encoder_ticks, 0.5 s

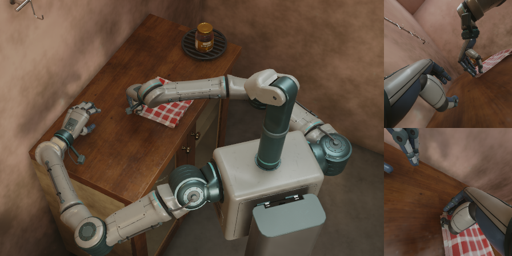R joints 92 -16 84 62 -102 -80 94, 549 269 923, 8 2 -100, 95 29 8, 16, tips 15 32 122, 21 63 123, 4 63 123, -13 64 120, -27 65 108. L joints 150 113 29 90 -5 -63 -74, 515 413 957, 56 -52 -64, -47 44 -76, 41, tips 15 -16 122, 21 -73 123, 4 -72 123, -13 -73 120, -28 -79 107. Torso joints 772. Camera -656 421 2358, 59 -18 -79, -27 -96 1
3091,1867,3009,2758,890,1134,3113,16,15,32,122,21,63,123,4,63,123,-13,64,120,-27,65,108,3758,3336,2379,3074,1990,1333,1208,41,15,-16,122,21,-73,123,4,-72,123,-13,-73,120,-28,-79,107,772

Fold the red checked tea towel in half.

3086,1865,3000,2754,883,1143,3114,16,15,32,122,21,63,123,4,63,123,-13,64,120,-27,65,108,3759,3335,2378,3073,1990,1333,1207,41,15,-17,122,21,-73,123,4,-72,123,-13,-73,120,-28,-80,107,772
